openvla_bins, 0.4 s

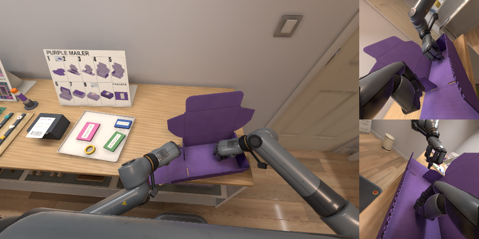R 187 177 696, -5 58 81, -99 -15 4, 0, tips 15 46 122, 24 52 124, 6 51 124, -13 52 121. L -15 151 655, 22 21 95, -76 65 4, 0, tips 23 -44 81, 23 -47 124, 6 -44 75, -13 -40 67. Base. Camera 1503, 0 -59 -81

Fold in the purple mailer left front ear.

128 128 128 128 128 128 0 128 129 128 128 127 128 128 128 128 128 128 128 112 154 111 107 142 150 0 128 128 128 128 128 128 128 128 128 128 128 128 128 128 128
